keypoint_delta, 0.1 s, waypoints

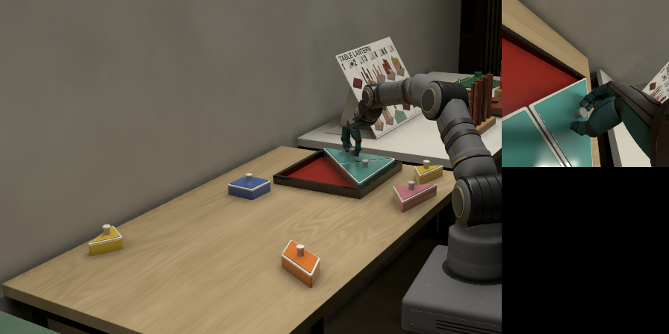R 262 641 2052, 3 100 7, -42 -6 90, 31, tips 13 18 104, 18 61 105, 3 62 105. Base. Camera 1497, -1 31 95, 100 4 0

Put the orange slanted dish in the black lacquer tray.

R502475498494501506499501498t500500500i500501500m500500500 B500500500
